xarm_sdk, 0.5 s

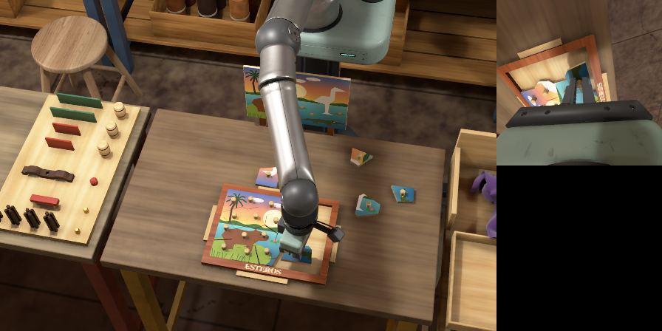R 744 93 59, 0 0 -100, 98 -20 0, 11. Base. Camera 1502 222 1480, -55 -17 -81, -22 97 -5
arm.set_servo_cartesian([743.6, 92.8, 58.7, -179.9, 0.2, 78.5])
arm.set_gripper_position(84)
base.move(0.0, 0.0, 0.0)

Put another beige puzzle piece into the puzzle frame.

arm.set_servo_cartesian([748.3, 87.6, 40.9, -180.1, 0.3, 78.5])
arm.set_gripper_position(63)
base.move(0.0, 0.2, 0.0)
